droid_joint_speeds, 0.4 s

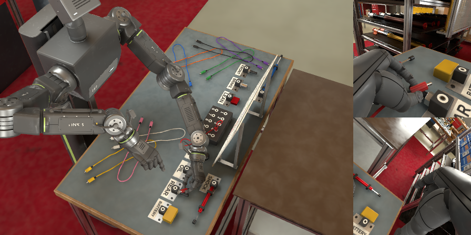R joints -21 127 25 120 88 -48 56, 497 -276 327, 0 0 -100, 100 0 0, 61, tips 13 -11 103, 13 89 104, 5 37 63, -9 34 56, -18 32 50. L joints 54 -1 -77 41 126 -28 -28, 566 -165 29, -28 -69 -67, -84 51 -17, 1, tips 13 -30 103, 13 -51 104, 6 -37 53, -8 -35 48, -18 -33 44. Torso joints 702. Base. Camera 909 -805 1381, -31 54 -78, 88 47 -3

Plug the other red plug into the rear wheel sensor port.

[0.00, 0.00, 0.00, 0.00, 0.00, 0.00, 0.00, 0.25, 0.000, 0.000, 0.000, 0.000, 0.000, 0.000, 0.000, 0.000, 0.000, 0.000, 0.000, 0.000, 0.000, 0.000, 0.000, 0.13, 0.17, -0.27, 0.37, 0.01, 0.20, 0.31, 1.00, 0.000, 0.013, 0.007, -0.003, -0.016, 0.006, 0.000, -0.002, 0.003, 0.000, -0.004, 0.001, -0.001, -0.003, 0.000, 0.000, 0.000, 0.000, 0.000]
